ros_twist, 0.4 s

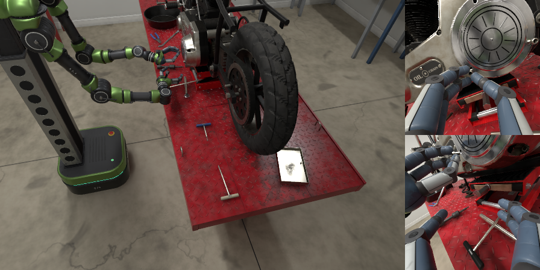R 668 -10 871, 62 78 -10, 74 -63 -24, 92, tips 0 -55 146, 12 54 147, -12 54 147. L 711 61 964, 99 2 15, 10 -84 -53, 0, tips 0 6 144, 12 -14 147, -12 -8 147. Base. Camera 482 -1416 1906, 18 63 -76, 97 -24 2

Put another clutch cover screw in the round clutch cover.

right_twist: {linear: {x: 0.000, y: 0.000, z: 0.000}, angular: {x: 0.00, y: 0.00, z: 0.00}}
right_gripper: {position: 0.093}
right_thumb: {thumb_x: 0.000, thumb_y: 0.000, thumb_z: 0.000}
right_index: {index_x: 0.000, index_y: 0.000, index_z: 0.000}
right_middle: {middle_x: 0.000, middle_y: 0.000, middle_z: 0.000}
left_twist: {linear: {x: 0.005, y: 0.002, z: 0.004}, angular: {x: 0.00, y: 0.00, z: 0.00}}
left_gripper: {position: 0.000}
left_thumb: {thumb_x: 0.000, thumb_y: 0.000, thumb_z: 0.000}
left_index: {index_x: 0.000, index_y: 0.000, index_z: 0.000}
left_middle: {middle_x: 0.000, middle_y: 0.000, middle_z: 0.000}
cmd_vel: {linear: {x: 0.000, y: 0.000}, angular: {z: 0.000}}
